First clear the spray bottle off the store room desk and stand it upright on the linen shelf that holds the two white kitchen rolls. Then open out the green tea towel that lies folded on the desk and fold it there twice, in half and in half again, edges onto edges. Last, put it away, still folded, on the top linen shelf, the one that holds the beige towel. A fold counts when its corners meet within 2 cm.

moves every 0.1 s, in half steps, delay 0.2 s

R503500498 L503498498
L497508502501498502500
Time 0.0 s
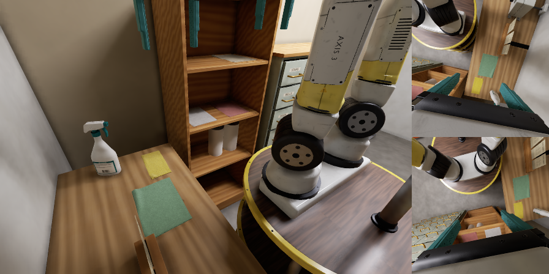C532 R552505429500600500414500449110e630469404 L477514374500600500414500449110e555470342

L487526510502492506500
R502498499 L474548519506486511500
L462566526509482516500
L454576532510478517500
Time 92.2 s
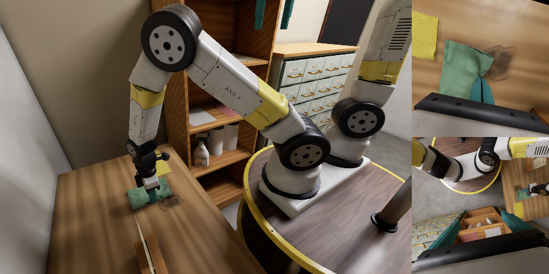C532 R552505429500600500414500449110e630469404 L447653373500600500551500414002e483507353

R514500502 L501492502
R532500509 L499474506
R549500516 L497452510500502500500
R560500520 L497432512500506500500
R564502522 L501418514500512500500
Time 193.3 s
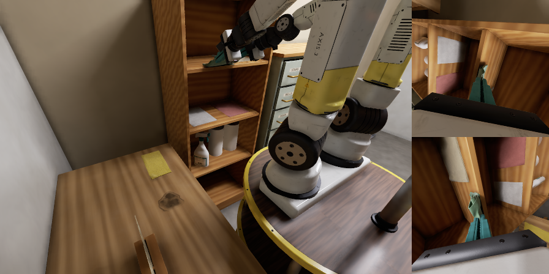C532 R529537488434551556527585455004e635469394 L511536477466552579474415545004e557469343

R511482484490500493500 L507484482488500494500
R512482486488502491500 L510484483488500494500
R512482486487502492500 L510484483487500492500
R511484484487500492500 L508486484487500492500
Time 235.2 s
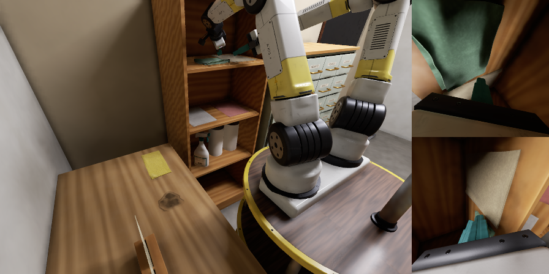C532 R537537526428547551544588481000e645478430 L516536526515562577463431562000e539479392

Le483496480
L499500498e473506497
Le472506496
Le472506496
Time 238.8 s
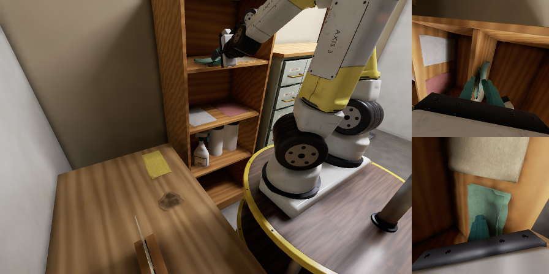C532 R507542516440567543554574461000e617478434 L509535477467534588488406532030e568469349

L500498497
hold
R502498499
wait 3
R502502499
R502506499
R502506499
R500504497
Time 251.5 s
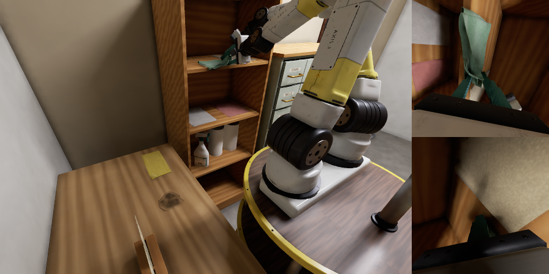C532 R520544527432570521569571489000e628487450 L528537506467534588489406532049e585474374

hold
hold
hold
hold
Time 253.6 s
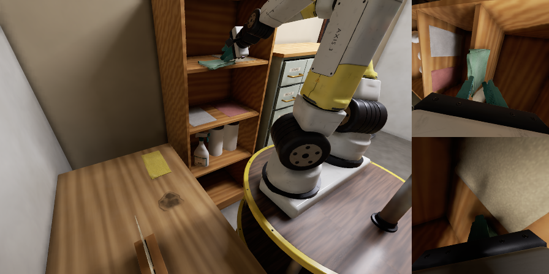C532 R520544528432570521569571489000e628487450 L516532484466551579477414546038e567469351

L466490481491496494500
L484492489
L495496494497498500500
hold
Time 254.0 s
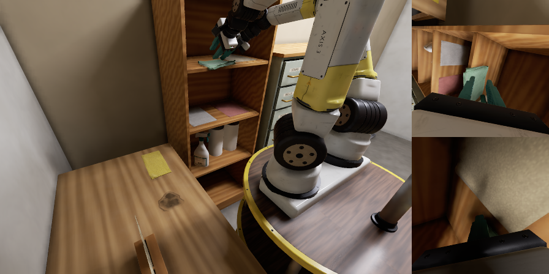C532 R520544528432570521569571489000e628487450 L506530479467561572470421553032e560469350

L500498497500500500503
hold
hold
R499484496 L492494489502500499500
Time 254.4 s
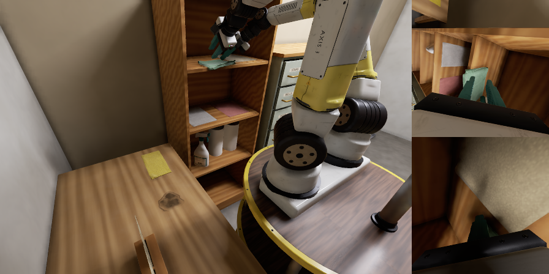C532 R520544528432570521569571489000e628487450 L505530479466562571469422554032e560469350

R496470488500504500500 L481488481503502498495
R489472461500516503500 L479486481503504498500
R483482433496528505500 L478488484503504498500
R482486421495534506500 L486492488503502498505
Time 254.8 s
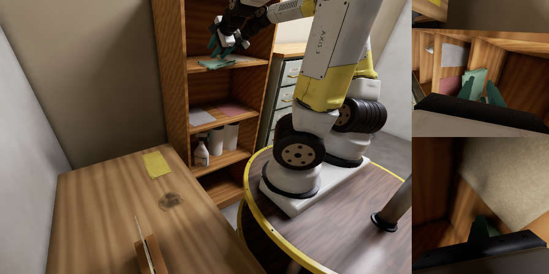C532 R519540526432570523569571487000e627484445 L503528477468561572469421553035e559469348

R483490423496536505500
R482498429496532505500
R484506437496526505500
R490516460498516504500
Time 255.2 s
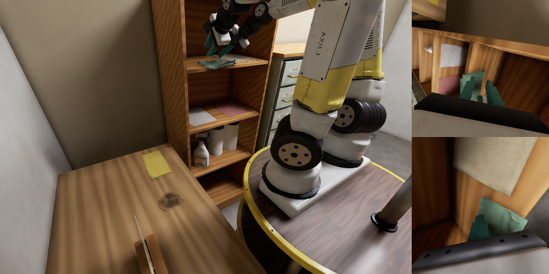C532 R515538510437568538560574468000e625475427 L500527475470561573469421552030e558469347

R495522479
R500516493
hold
hold
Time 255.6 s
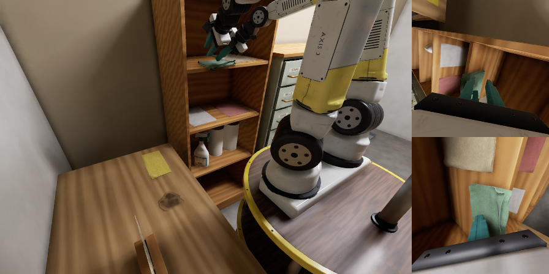C532 R512542502439567543554574462000e623473423 L500527476470561573469421552030e558469347

hold
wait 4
R502502499
R502510499
R502512499500502500500
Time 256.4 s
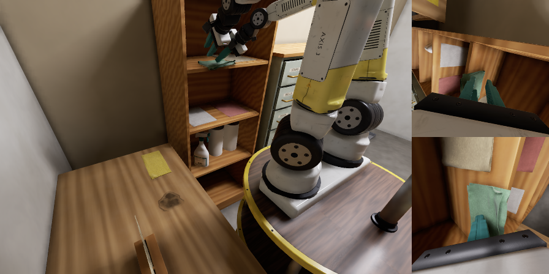C532 R512542502439567543555574462000e623473423 L500527476469561573469421552030e558469347

hold
R503504498
hold
R500502503
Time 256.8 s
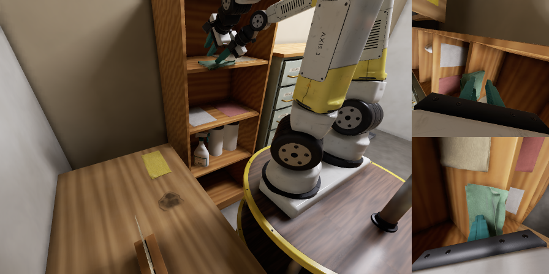C532 R512543502439567543554575461000e623474423 L500527476469561573469421552030e558469347

R493502510
R487502517
R486502518
R489502518
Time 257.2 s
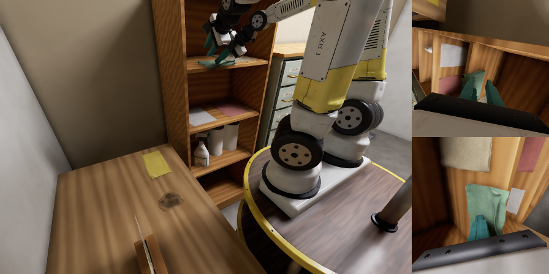C532 R511544504439567543554575461000e621474425 L500527476469561573469421552030e558469347

R487502517
R486502518
R486502518
R489502518
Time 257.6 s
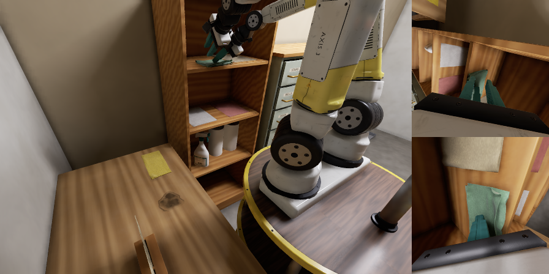C532 R508543508439567543554574461000e618476429 L500527476469561573469421552030e558469347

R489500518
R491502514
hold
hold
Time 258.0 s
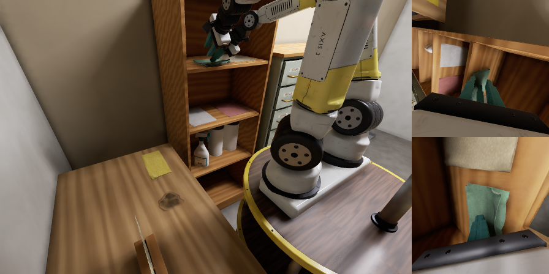C532 R505543513439567543554574461000e616478433 L500527476469561573469421552030e558469347

hold
R501488502 L501502514498502501494
R506474505 L498508534494504502500
R517474513 L498512551492506503500
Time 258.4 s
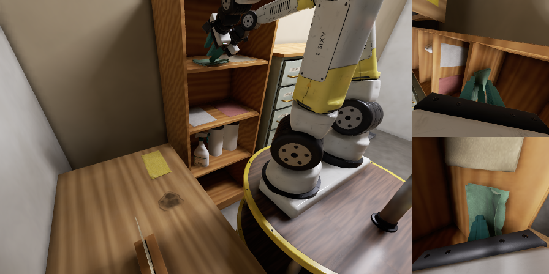C532 R505543513439567543554574461000e616478433 L500527477470561573469421553030e557469348

R526482518 L500512560492506503500
R530488520 L499510566494508502500
R531494522 L497512567494508502494
R533500521 L498516564495506504500e411530558
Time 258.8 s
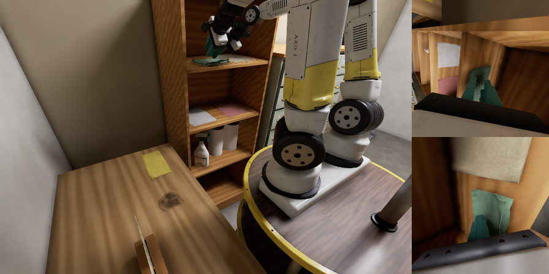C532 R510539517439567543554574461000e619478433 L499530490472565571473424559024e539471357

R530506517 L495518561497504502494
R520512510 L490518554498502501500
R511518502 L490520550500502503496
L487520547501500502500
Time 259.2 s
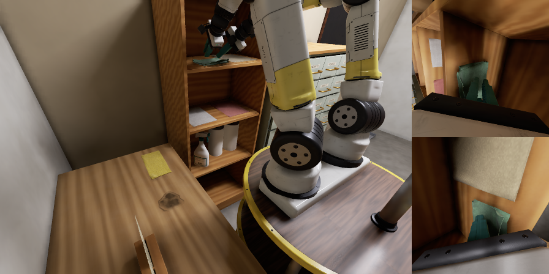C532 R515540521439567543554575461000e622478434 L498535504474567569476426563012e524477370

R502502496 L488522544500500500497
L490524530
L495524514
L501512504503500500500
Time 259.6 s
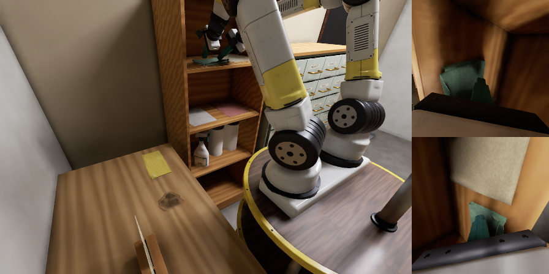C532 R516542521439567543554574461000e622478434 L495540514474568569477427564000e518482379

L502502499
R502498499
hold
hold
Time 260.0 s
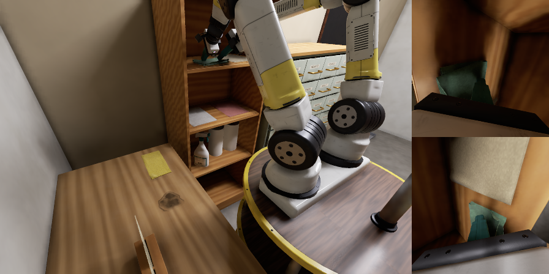C532 R516542521439567543554574461000e622478434 L495542515474567569477426563000e518482380

L500502497
L500504497
L502504499
L503502498
L503502498
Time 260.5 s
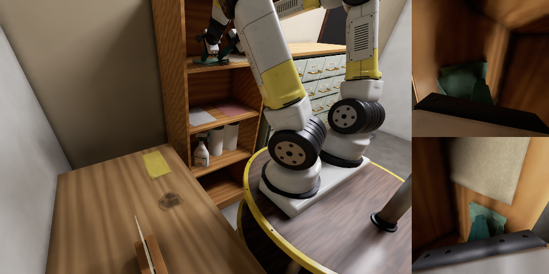C532 R516542521439567543554574461000e622478434 L495543515474567570477426563000e518483380

L500502497
hold
hold
hold
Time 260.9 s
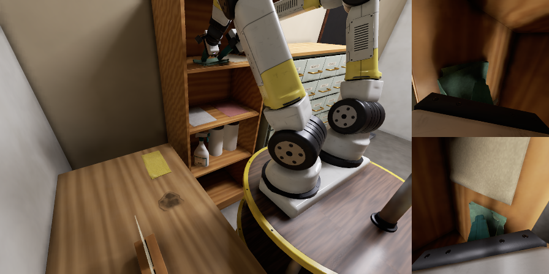C532 R516542521439567543554574461000e622478434 L495543515474567570477426563000e518483380

R508500491
R514502485500500497500 L502502499
R514502482
R513502483500500500500
R514500485
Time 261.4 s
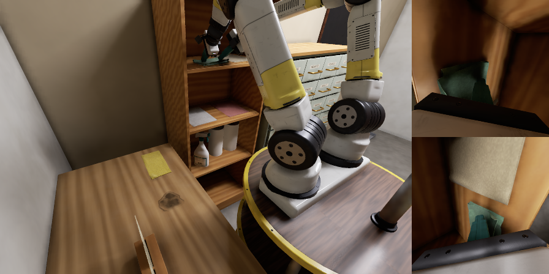C532 R517542519440567543555574461000e624477432 L495543515474567570477426563000e518483380

R514500485
R514498485
R514496485
R514498485
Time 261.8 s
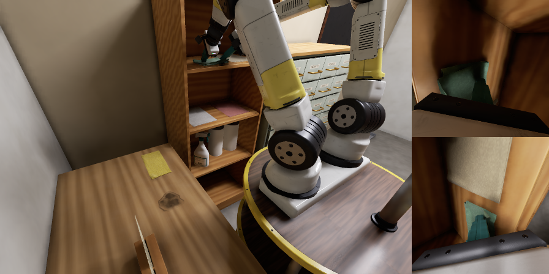C532 R520543516440567543555574461000e626476429 L495543515474567570477426563000e518483380

R514500485 L500502497
hold
R504498495
hold
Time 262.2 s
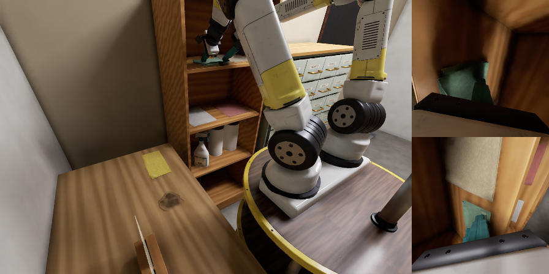C532 R523543514440567543555574461000e628475427 L495543515474567570477426563000e518483380

hold
R507498502
R511496504
R515498504
R517498503
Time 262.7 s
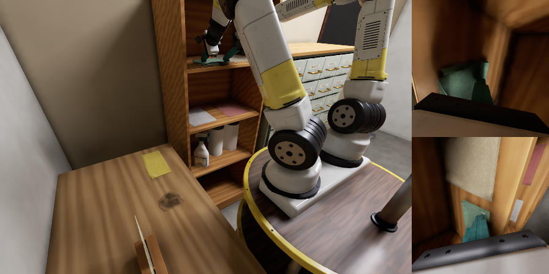C532 R524543514440567543555574461000e628475426 L495543515474567570477426563000e518483380

R518500504
R516500505
R512500503
R510498500
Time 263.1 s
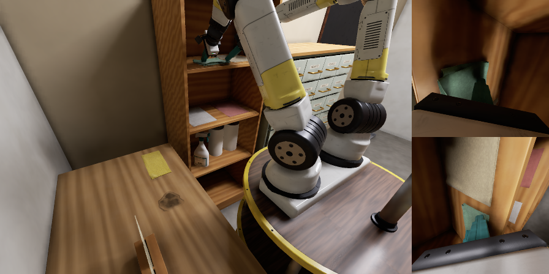C532 R527543515440567543555574461000e630474426 L495543515474567570477426563000e518483380

R506500498
hold
R502500499
hold
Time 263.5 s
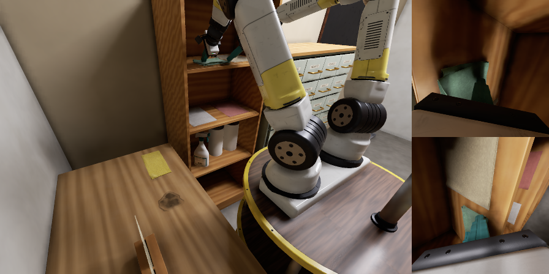C532 R528543516440567543555574461000e630474426 L495543515474567570477426563000e518483380

hold
R502498499
R502490499
R502480499
R496472495
R491470492
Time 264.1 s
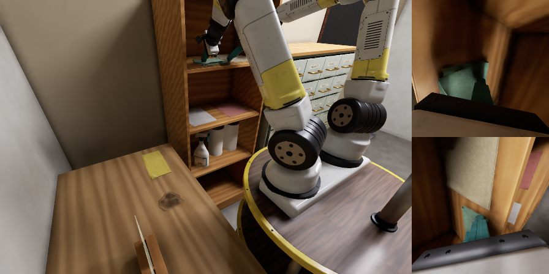C532 R528541516440567543555574461000e630474425 L495543515474567570477426563000e518483380

R482474489
R475482486
R475490486
R479494488
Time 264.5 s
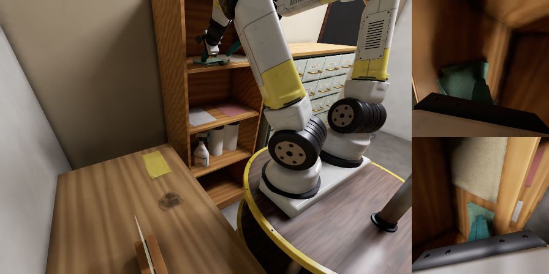C532 R524536514440567543555574461000e629474425 L495543515474567570477426563000e518483380

hold
hold
hold
R500498497
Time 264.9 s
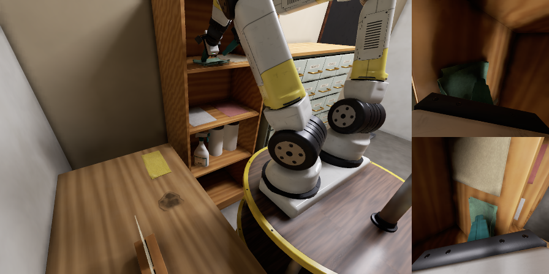C532 R522535513440567543555574461000e628474425 L495543515474567570477426563000e518483380

hold
R502500506500506503500
R503500515498512504500
R502500526496520505500
R502502536495528506500
R503508540496532508500
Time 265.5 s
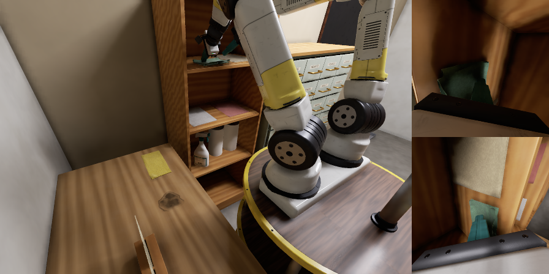C532 R522536517442567547549575455000e626474426 L495543515474567570477426563000e518483380

R503512538496530508500
R502518523496520505500
R504524509498510501500
R506522495
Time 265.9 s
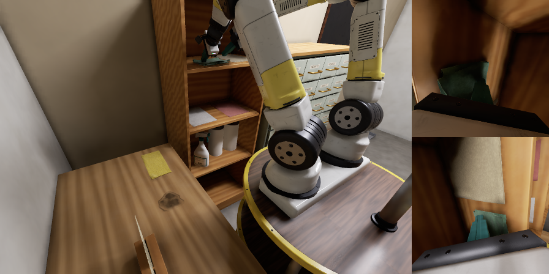C532 R522539525449566556535575443000e620475428 L495543515474567570477426563000e518483380

R509516488
R508506484
R510504483
R511502484
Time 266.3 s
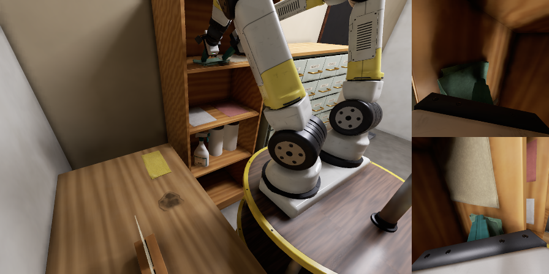C532 R523543523450566556534575443000e620475426 L495543515474567570477426563000e518483380

R512500486
R512498486
R511498484
R508498484
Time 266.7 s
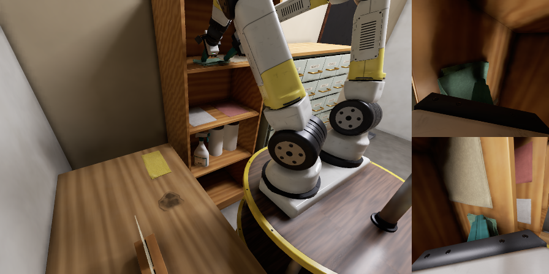C532 R525543520450566557534575443000e622474424 L495543515474567570477426563000e518483380

R508498484
R510500483
R509500486
R506498491
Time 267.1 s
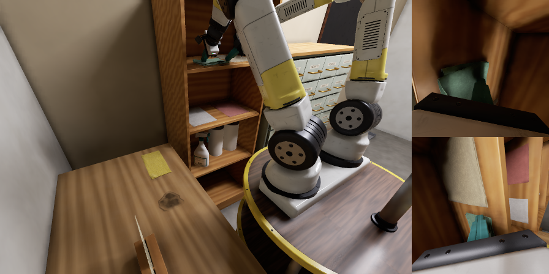C532 R527543517450566556534575443000e624473421 L495543515474567570477426563000e518483380

hold
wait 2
R500500497
R500504497
R503504498
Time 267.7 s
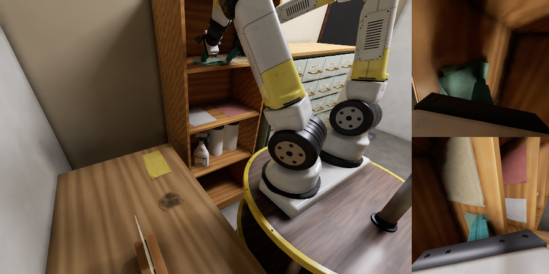C532 R528543516450566556534575443000e625473420 L495543515474567570477426563000e518483380

R503504498
hold
hold
hold
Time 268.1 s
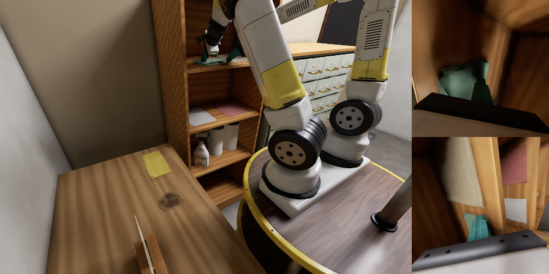C532 R528544516450566557534575443000e625473420 L495543515474567570477426563000e518483380

hold
hold
R500502497
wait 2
R500492497
R500486497500500497500
R492484493504494492500
R484484489508488487500
R479490488507490490500
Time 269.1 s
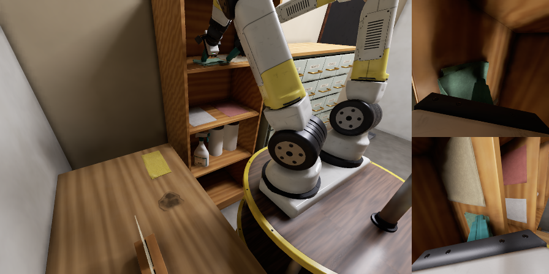C532 R528542516451566557536574444000e625473420 L495543515474567570477426563000e518483380

R478498487
R487506490
R497512492
R504512495
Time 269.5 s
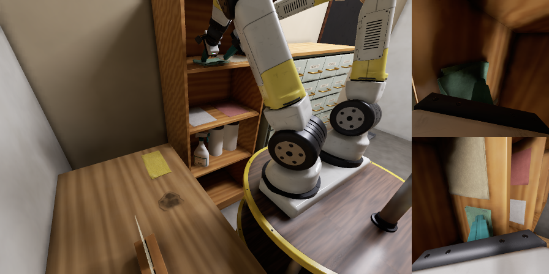C532 R523541513452567556543574449000e622473421 L495543515474567570477426563000e518483380

R505510496
R503506498
R502504496
hold
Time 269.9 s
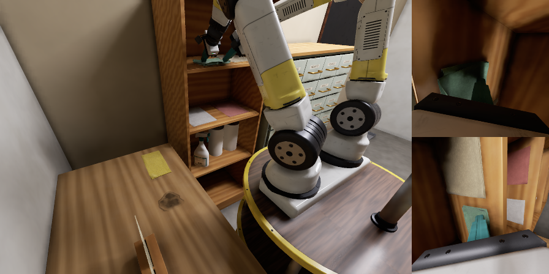C532 R523543513452567556543574449000e622473421 L495543515474567570477426563000e518483380

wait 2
R503502498
R502494499
R502484499
R499474498
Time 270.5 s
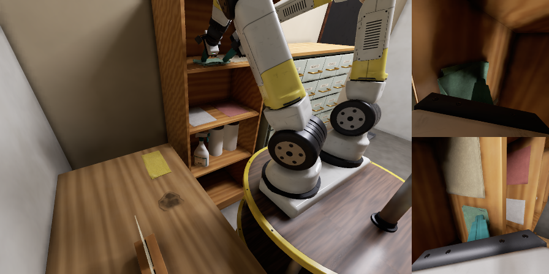C532 R523543513451567557543575449000e623473421 L495543515474567570477426563000e518483380

R497470500
R494472499
R493478498
R495486496
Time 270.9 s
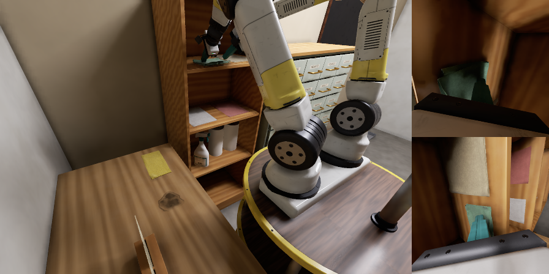C532 R522538513452567556543574449000e623473420 L495543515474567570477426563000e518483380

hold
hold
hold
R513490490 L502488496
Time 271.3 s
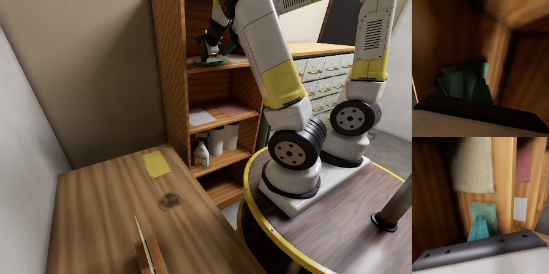C532 R521536513452567556543574449000e623473420 L495543515474567570477426563000e518483380

R529478481 L504472492
R542468469 L507466475500496500500
R549462462499500498540 L509470458500494500500
R553466461499500498540 L512480442500492500500
R556474461500500500540 L512492432500490500500
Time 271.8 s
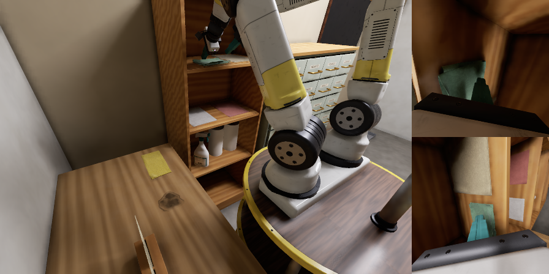C532 R528531508452567556543574449000e630471412 L495538511473567569475426562000e521480375

R560482460500500500540 L514500432500488500500
R566488458500500500540 L514508435500488500500
R570494456499500498540 L511518457
R572494452499500498540 L505528479
